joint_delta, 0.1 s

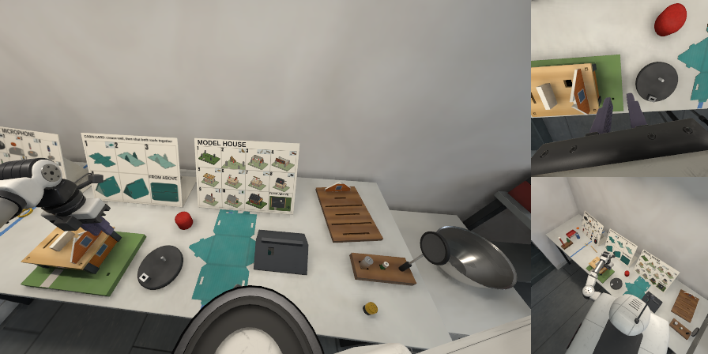R joints -95 101 91 95 79 88 9, 605 395 177, 0 0 -100, -15 -99 0, 26. Torso joints 676. Base. Camera 250 -17 651, 70 -15 -70, -21 -98 0

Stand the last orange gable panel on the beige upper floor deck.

R480512493610489483353502 B500500500
